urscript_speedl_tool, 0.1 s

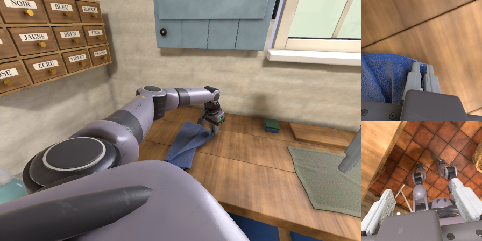R 271 176 125, 0 100 0, 45 0 -89, 94. L 166 452 653, 22 96 16, 63 -1 -78, 8. Camera 488, 0 52 86, 100 0 0

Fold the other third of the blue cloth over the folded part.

speedl(in_tool([0.000, 0.000, 0.000, 0.00, 0.00, 0.00]), a=5) # right
rq_move(0) # right
speedl(in_tool([0.020, -0.108, -0.098, -0.04, 0.42, -0.59]), a=5) # left
rq_move(234) # left
